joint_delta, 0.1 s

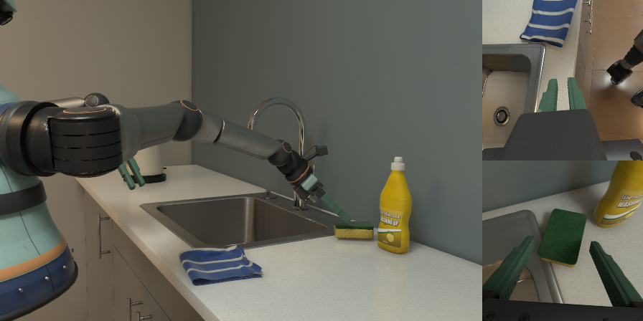R joints 96 1 122 48 27 33 51, 621 -576 975, 28 -68 -68, -93 -36 -2, 79. L joints 90 14 -81 87 113 -67 -58, 396 -112 1061, -20 -60 -78, -82 54 -20, 14. Torso joints 366. Camera -531 -649 1260, 95 28 -13, 29 -96 2

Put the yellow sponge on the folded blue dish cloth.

R452546484406500528532500 L500501500501500500500500
